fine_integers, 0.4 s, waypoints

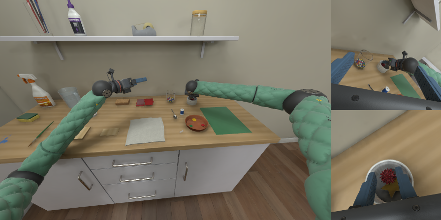R 978 -313 975, 66 -30 -69, -42 -91 0, 35. L 808 92 1176, 66 -75 -7, -65 -62 44, 110. Camera 153 -8 1407, 82 -7 -56, -9 -100 0
97755,-31329,97466,26752,-5907,11543,3514,80806,9208,117640,18072,-3553,13637,11000

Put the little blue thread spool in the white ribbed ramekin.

85460,-23411,100581,28608,-1474,11779,3514,80752,9208,117680,18064,-3555,13650,11000
